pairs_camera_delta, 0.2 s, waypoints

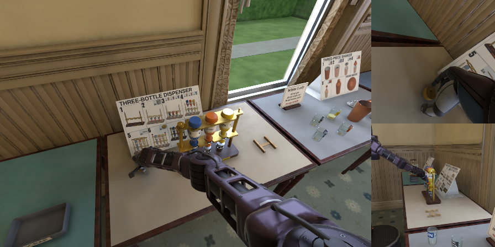R -216 214 783, 0 73 68, -67 -51 54, 29, tips 13 11 104, 13 67 105, 5 36 62, -8 34 55, -18 33 50. Base. Head -23 43. Camera 708, 0 -73 -68

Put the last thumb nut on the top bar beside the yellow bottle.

position x=+0 y=+0 z=+0 rotation rx=+0.3 ry=-0.3 rz=-0.3 grip=-1 thumb thumb_x=+0 thumb_y=+2 thumb_z=+0 index index_x=+0 index_y=-2 index_z=+0 middle middle_x=+0 middle_y=+0 middle_z=+0 ring ring_x=+0 ring_y=+0 ring_z=+0 little little_x=+0 little_y=+0 little_z=+0 | base forward=+0 left=+0 turn_left=+0.0 | head pan=+0.6 tilt=-0.1
